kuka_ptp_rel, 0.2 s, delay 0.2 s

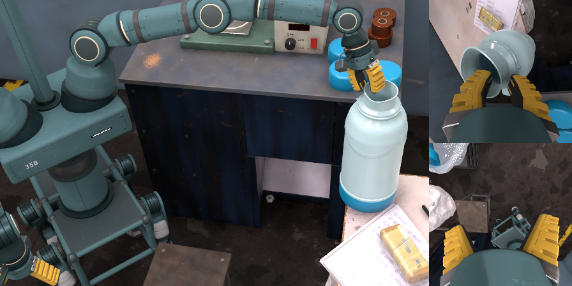R joints -9 42 -22 104 -10 33 33, 546 -241 876, 0 0 -100, -53 -85 0, 87. L joints 48 55 9 27 -7 64 -127, 593 719 1002, 41 8 -91, -89 -17 -41, 30. Torso joints 96. Camera 1429 -133 1997, -64 30 -71, 51 85 -10

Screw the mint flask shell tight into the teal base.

R: PTP_REL {A1 -0.03, A2 -0.04, A3 -0.02, A4 0.07, A5 -0.01, A6 -0.03, A7 0.01}
L: PTP_REL {A1 0.57, A2 -9.01, A3 0.15, A4 13.13, A5 0.19, A6 -4.05, A7 1.27}
L: GRIP(28.0)
